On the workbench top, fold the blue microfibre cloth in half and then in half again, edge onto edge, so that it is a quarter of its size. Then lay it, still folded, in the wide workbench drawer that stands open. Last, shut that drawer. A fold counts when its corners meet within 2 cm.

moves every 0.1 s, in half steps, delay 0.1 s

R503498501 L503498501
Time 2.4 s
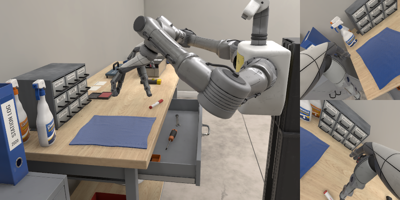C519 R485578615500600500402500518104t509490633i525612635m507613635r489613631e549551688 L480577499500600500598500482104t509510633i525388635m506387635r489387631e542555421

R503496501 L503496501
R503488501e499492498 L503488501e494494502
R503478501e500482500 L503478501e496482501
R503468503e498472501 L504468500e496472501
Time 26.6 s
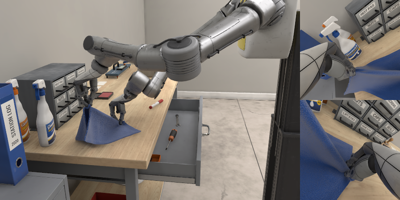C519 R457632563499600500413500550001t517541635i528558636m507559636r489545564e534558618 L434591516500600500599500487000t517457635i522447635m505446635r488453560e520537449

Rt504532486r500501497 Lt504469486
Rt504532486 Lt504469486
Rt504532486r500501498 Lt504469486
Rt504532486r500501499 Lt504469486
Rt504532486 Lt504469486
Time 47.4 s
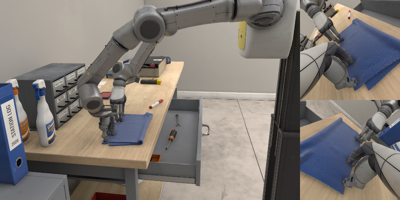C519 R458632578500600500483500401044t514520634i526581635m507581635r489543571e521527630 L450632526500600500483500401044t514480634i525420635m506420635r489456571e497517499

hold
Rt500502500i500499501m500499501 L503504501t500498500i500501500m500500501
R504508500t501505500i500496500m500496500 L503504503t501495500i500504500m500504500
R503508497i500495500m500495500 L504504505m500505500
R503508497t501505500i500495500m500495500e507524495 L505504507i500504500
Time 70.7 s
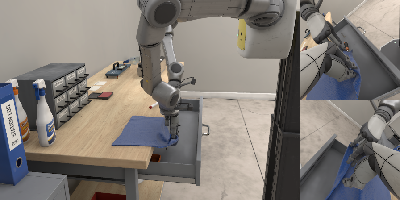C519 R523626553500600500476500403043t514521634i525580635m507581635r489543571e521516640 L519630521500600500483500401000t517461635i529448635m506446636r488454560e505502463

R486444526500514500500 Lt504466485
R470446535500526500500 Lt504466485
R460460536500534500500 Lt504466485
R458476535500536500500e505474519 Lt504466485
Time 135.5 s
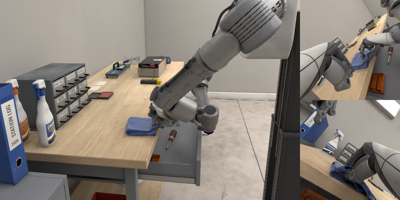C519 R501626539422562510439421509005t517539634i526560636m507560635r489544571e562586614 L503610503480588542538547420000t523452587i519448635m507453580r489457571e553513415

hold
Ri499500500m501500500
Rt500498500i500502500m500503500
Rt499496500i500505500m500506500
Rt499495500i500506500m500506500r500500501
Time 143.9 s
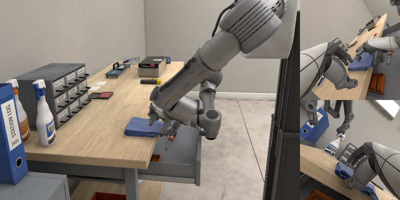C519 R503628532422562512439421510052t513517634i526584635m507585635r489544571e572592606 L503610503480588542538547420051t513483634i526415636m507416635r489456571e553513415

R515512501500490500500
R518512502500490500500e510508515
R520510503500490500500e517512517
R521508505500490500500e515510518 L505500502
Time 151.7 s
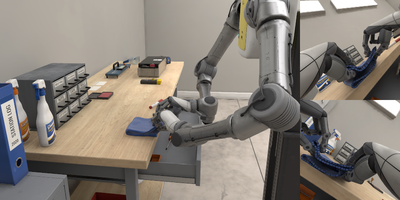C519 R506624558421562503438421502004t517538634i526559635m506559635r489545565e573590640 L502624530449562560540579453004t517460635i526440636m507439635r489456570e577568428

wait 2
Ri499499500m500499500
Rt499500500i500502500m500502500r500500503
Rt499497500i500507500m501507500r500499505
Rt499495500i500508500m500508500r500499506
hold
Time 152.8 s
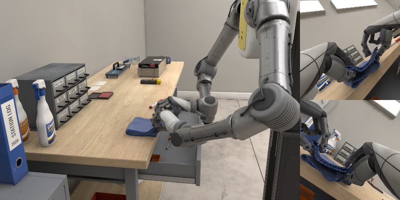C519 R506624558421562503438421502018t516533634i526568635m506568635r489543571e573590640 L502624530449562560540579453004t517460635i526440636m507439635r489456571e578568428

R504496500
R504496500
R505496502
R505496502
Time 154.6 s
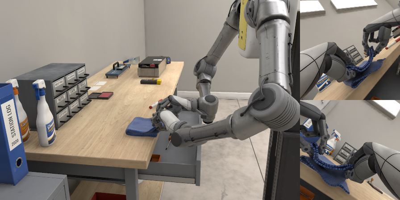C519 R506623558421562503438421502002t517541634i526558635m507559635r489544568e572590640 L502624530449562560540579453004t517460635i526440636m507439635r489456571e577568428

R503496501t500505498i499497499m500498499r500500497 L501496502
R497490503499500496500t500503499m500499499r500500497 L496488501497498499500
R488482507499500492500t500502500i499498500m500499500r500501498 L491478503494498496500
R479474508498502490500t500502500i500498500 L483470506491496493500
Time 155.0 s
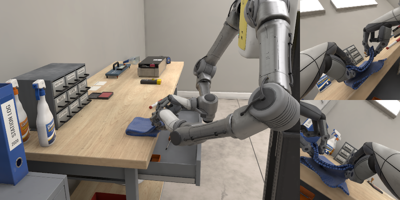C519 R505621559423564502436423502003t517540634i525558635m507559635r489544565e571589641 L501622530450564558542577452004t517460635i526440636m507439635r489456571e577567427

R475468507500504487500t500501500m500500501r500501501 L478464508490496491500
R471466509499504485500m500499500r500500502 L475462507490496491500
R469468509498502484500r500500503e476484509 L473464508488496490500
R469470509498502484500e475482507 L469466509488496490500
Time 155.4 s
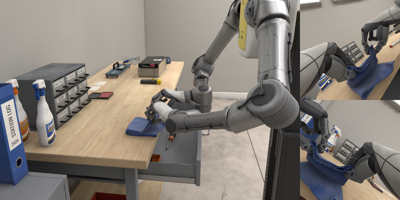C519 R499615560431572503428431504003t517539634i526558636m507559635r489544566e568587643 L495616531453572552549570447004t517460635i526440635m507439635r489456571e575565426

R467470510498502484500r500499502e475484503 L469468509488496490500
R467470508498504484500r500499502e477484500 L469470509488494490500e474496505
R469472507499504485500 L467470510488494490500e466494506
R473474508500502487500 L469472507488494492500e464490507
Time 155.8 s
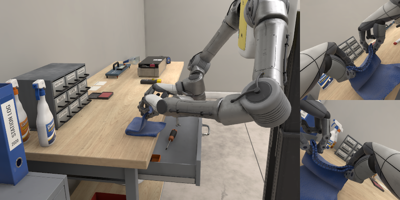C519 R492610561440580504420440506003t517539634i526558635m507559635r489543569e563583643 L488610533457579543556561444004t517460635i526440635m507440635r489456571e569564427

R479482508500502489500r500500501 L479480506490498491500e468490506
R489488506 L489488504e481494505
Rt500502500 L499494503e492498501
R503498501500500500500 Le496500501
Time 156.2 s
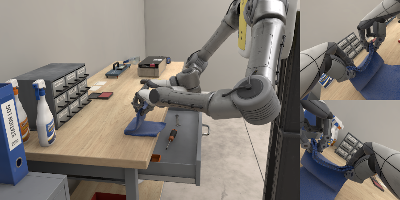C519 R489608562444583505418444507003t517538635i526558635m507559635r489543570e561582643 L485608533461583540559556442004t517460635i526440635m507440635r489456571e566563428

R504498500
hold
hold
hold
hold
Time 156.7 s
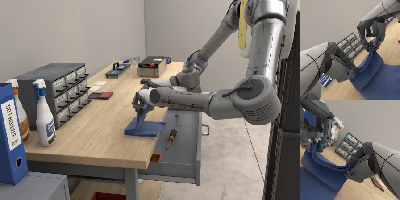C519 R489608562444583505417444507003t517539635i526558636m507559635r489543570e561582643 L485608533460583540559556442004t517460635i526440635m507440635r489456571e566563428

R497484503500500494500 L499482503494498496500
R491466503498500488500 L493466505491498493500e467476497
R486450503498502484500 L488450507487496488500e447456494
R484440504499502481500 L483440506486496484500e439452497
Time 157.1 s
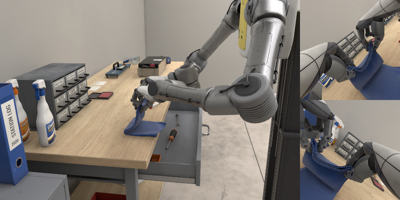C519 R487602563451587504413451508003t517539635i526558635m507559635r489543570e558580643 L483602534464587534562550440004t517460635i526440635m507440635r489456571e560559427

R487434505499502479500 L488434507486496484500e442454500
R494434502497502480500 L496434506486496484500
R501432502497502480500 L501432504484498487500
R506434500499502481500e469476480 L508434504486498486500
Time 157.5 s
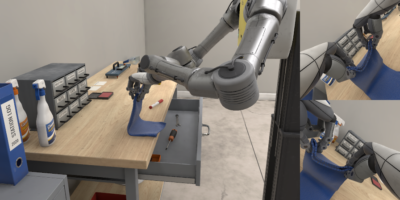C519 R485589563465593503407465510003t516538635i526557635m507558635r489543570e552576640 L481589534473593524569536437004t517460635i526440635m507440635r489456571e549549427

R506444500499502485500e470476481 L508444504489498487500
R506456500500502487500 L508456504490500491500
R507466502500502489500 L505466502493500492500
R507470502499502492500 L504470500493500494500
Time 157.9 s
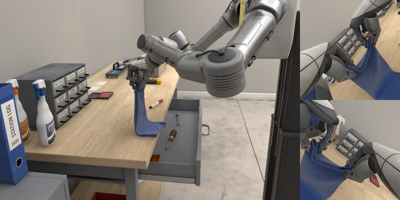C519 R487580563474597503404474511003t516538635i526557635m507558635r489543570e547572637 L483580534480597517572526436004t517460635i526440635m507440635r489456571e543542428

R505482502 L505482502497500497500
R503492501 L505492502
hold
hold
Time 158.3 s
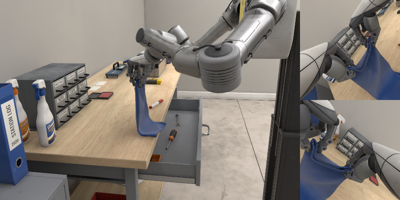C519 R487578563476597503404476511003t516538635i526557635m507558635r489543570e546571636 L483578534482597516572524435004t517460635i526440635m507440635r489456571e541540428

hold
hold
hold
L503498503
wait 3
Re484478514
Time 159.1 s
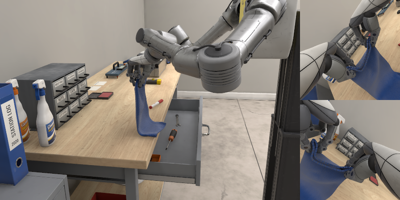C519 R487578563476597503404476512003t516538635i526557635m507558635r489543570e546571636 L483578534482597516572524435004t517460635i526440635m507440635r489456571e541540428

Re461444534
Re446416544
Re443404542
Re447396535
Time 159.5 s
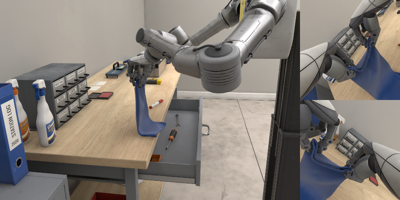C519 R487578563475597503404475512003t516538635i526557635m507558635r489543570e537556643 L483578534482597516572524435004t517460635i526440635m507440635r489456571e541540428

R503496501e450392525
Re453386517
Re459386509
Re463382499
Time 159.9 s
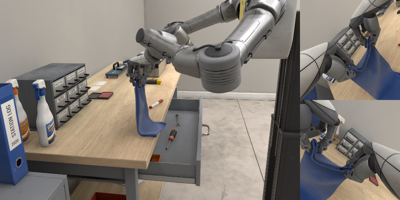C519 R487578562475597503404475512003t516538635i526557635m507558635r489543570e527533647 L483578534482597516572524435004t517460635i526440635m507440635r489456571e541540428

Re468382488
Re473380478
Re478380470
Re483380461 Le498500501
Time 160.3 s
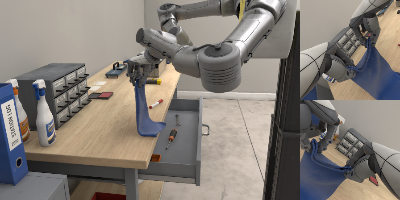C519 R487578563475597503404475512003t516538635i526557635m507558635r489543570e521509643 L483578534482597516572524435004t517460635i526440635m507440635r489456571e541540428

Re491384452
R509488501e497404458 L509492501
R517476500e502440476 L517480500
R527464498e504462492 L527464498
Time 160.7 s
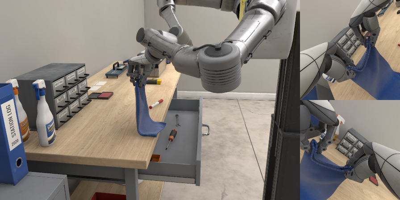C519 R488576562476597503404475512003t516538635i526557635m507558635r489543570e520489635 L484576533482597516572524435004t517460635i526440635m507440635r489456571e542539428

R537454497 L537454497500502500500
R543450495 L544448497
R547450493 L545450494497502499500
R548454493501500497500e505466492 L548454493497504499500
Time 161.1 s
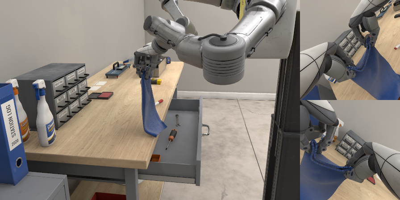C519 R496566561476597502404476512003t516538635i526557635m507558635r489543570e521483635 L492566532482597516572524435004t517460635i526440635m507440635r489456571e543532424

R550460492500500496500e506466487 L551460494497504497500
R550468492500500496500e504472488 L551466494499504496500
R545474494 L544472497499504496500
R535480496501500497500 L535480496
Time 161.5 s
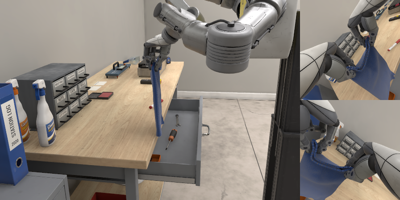C519 R507559559478597502403478512003t516538635i526557635m507558635r489543570e522477632 L503559531484598515570522432004t517460635i526440635m507440635r489456571e545525421

R525484497 L527486498497502499500
R519490499499500498500 L519490499
R511494500499500498500
hold
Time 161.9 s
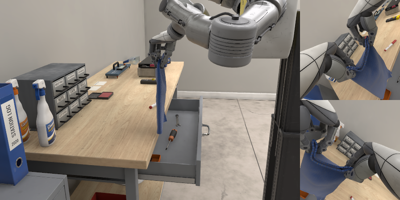C519 R510557559479598502403479511003t516538635i526557635m507558635r489543570e523475631 L506557530485598515570521431004t517460635i526440635m507440635r489456571e545523420

hold
hold
hold
R503498503
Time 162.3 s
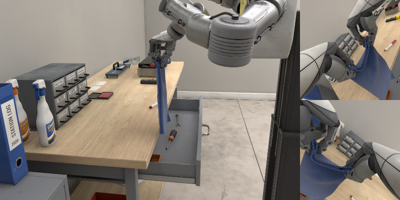C519 R510557559479598502403479511003t516538635i526557635m507558635r489543570e523475631 L506557530485598515570521431004t517460635i526440635m507440635r489456571e545523420

hold
hold
hold
hold
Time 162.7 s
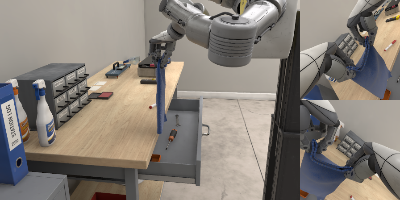C519 R510557559479598502403479511003t516538635i526557635m507558635r489543570e523475631 L506557530485598515570521431004t517460635i526440635m507440635r489456571e545523420

hold
hold
hold
hold
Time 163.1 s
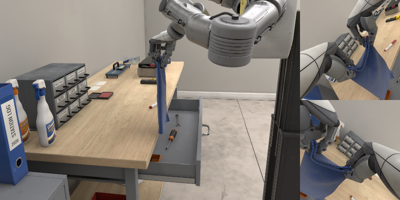C519 R510557559479598502403479511003t516538635i526557635m507558635r489543570e523475631 L506557530485598515570521431004t517460635i526440635m507440635r489456571e545523420

hold
hold
hold
hold
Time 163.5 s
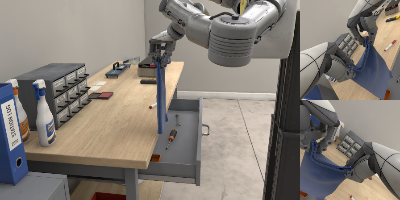C519 R510557559479598502403479511003t516538635i526557635m507558635r489543570e523475631 L506557530485598515570521431004t517460635i526440635m507440635r489456571e545523420

hold
hold
hold
hold
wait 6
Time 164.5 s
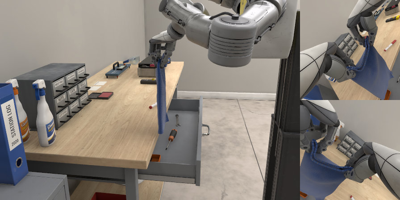C519 R510557559479598502403479511003t516538635i526557635m507558635r489543570e523475631 L506557530485598515570521431004t517460635i526440635m507440635r489456571e545523420

hold
hold
R501498502499500492500 L503498503497500497500
R499498503497500482500 L501498504493500492500
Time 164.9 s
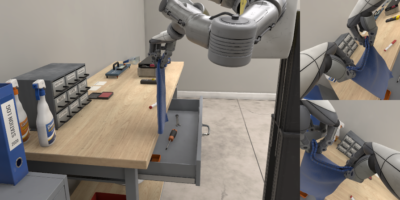C519 R510557559482598502402481512003t516538635i526557635m507558635r489543570e523475632 L506557530486598514570520431004t517460635i526440635m507440635r489456571e545523421

R495498504497500474500 L500498504489500489500
R493498505494500468500e511492536 L498498505489498489500
R493498505496500465500e512490532 L498498505487498488500
R494498502496500465500e510490526 L500498504487498488500
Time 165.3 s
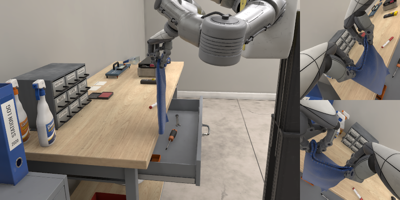C519 R509558559504600500401504512003t516538635i526557635m507559635r489543570e525473639 L505558530494600506572509431004t517460635i526440635m507440635r489456571e538523425

R494498502495500463500 L500498504487498488500
R494498502493500464500 L500498504487500488500
R495498504494500466500 L500498504487500488500
R495498504496500465500 L498498505487498488500
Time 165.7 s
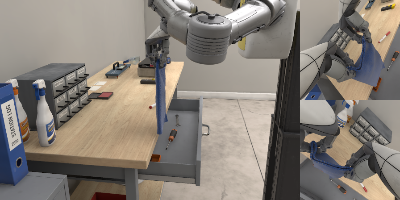C519 R508558559529596496405530511003t516538635i526557635m507559635r489543570e526473643 L505558530503600497572496431004t517460635i526440635m507440635r489456571e532522430

R495500504496500465500 L498498505487498488500
R494502502496500465500 L499498503487498488500
R494502502496500465500 L500498504489500487500
R494500502496500465500 L500498504489500487500
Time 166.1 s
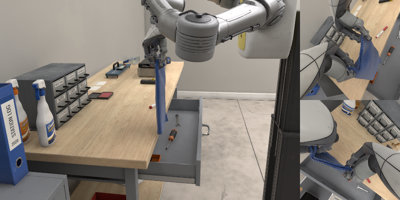C519 R507558559553585494416553510003t516538635i526557635m507559635r489543570e525477644 L504558530513599489572483433004t517460635i526440635m507440635r489456571e526522435

R497500503496500472500 L501498504489500489500
R499500503496500478500 L501498504491498493500
R501500504498500488500 L503498503494498496500
L503498503497500499500
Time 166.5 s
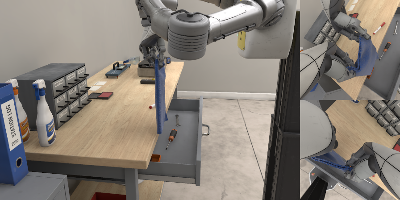C519 R507558559566574492426567509003t516538635i526557635m507559635r489543570e524481643 L504558531519597483571474435004t517460635i526440635m507440635r489456571e522521439

hold
hold
hold
hold
